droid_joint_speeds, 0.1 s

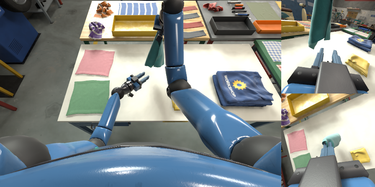R joints -11 46 92 -3 -109 19, 704 -107 1208, 48 4 -88, -14 -98 -12, 3. L joints -13 4 83 80 -35 -84, 596 -31 974, 67 -73 -14, -74 -67 0, 30. Torso joints 755. Base. Head 0 62. Camera 95 0 1662, 47 0 -88, 0 -100 0

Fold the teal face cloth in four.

[0.00, 0.00, 0.00, 0.00, 0.00, 0.00, 1.00, 0.00, 0.00, 0.00, 0.00, 0.00, 0.00, 0.68, 0.000, 0.000, 0.000, 0.00, 0.00, 0.00]
